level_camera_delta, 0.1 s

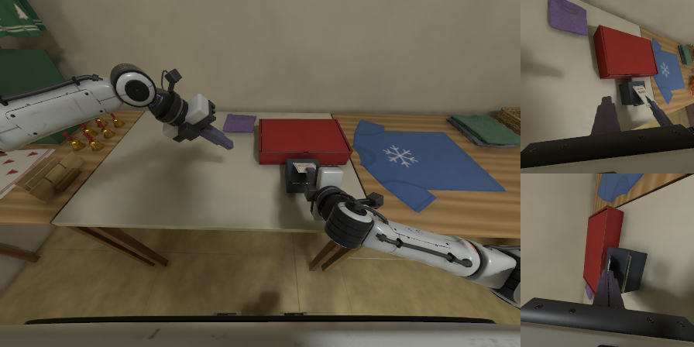R 158 412 352, 3 48 88, -1 88 -48, 0. L -96 345 405, 51 80 31, 85 -53 -3, 0. Base. Head 0 50. Camera 543, 0 77 64, 100 0 0

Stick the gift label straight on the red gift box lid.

R500494501501500500500 E500500
